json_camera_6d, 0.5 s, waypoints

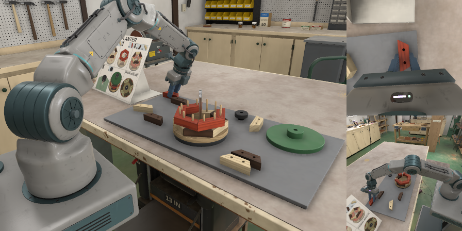R -2 -97 1173, -26 74 62, 67 -32 67, 27. Base. Camera 426, -4 -91 -41
{"arm": {"position": [-0.002, -0.097, 1.173], "rotation": [-0.698, -0.589, 0.408, 0.666, -0.323, 0.672], "gripper": 0.027}, "base": [0.000, 0.000, 0.000]}

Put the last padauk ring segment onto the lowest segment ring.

{"arm": {"position": [-0.002, -0.148, 1.147], "rotation": [-0.697, -0.587, 0.412, 0.666, -0.318, 0.674], "gripper": 0.018}, "base": [0.000, 0.000, 0.000]}
